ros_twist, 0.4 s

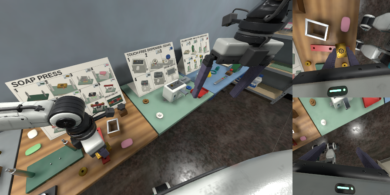R 321 -330 1047, 0 0 -100, -28 -96 0, 128. L 343 106 829, 0 0 -100, -90 -43 0, 40. Base. Camera 148 -25 1278, 68 -22 -70, -30 -95 0

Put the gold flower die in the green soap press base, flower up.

right_twist: {linear: {x: 0.000, y: 0.000, z: 0.000}, angular: {x: 0.00, y: 0.00, z: 0.00}}
right_gripper: {position: 0.128}
left_twist: {linear: {x: -0.019, y: 0.183, z: 0.035}, angular: {x: -0.01, y: 0.00, z: -0.08}}
left_gripper: {position: 0.030}
cmd_vel: {linear: {x: 0.000, y: 0.000}, angular: {z: 0.000}}
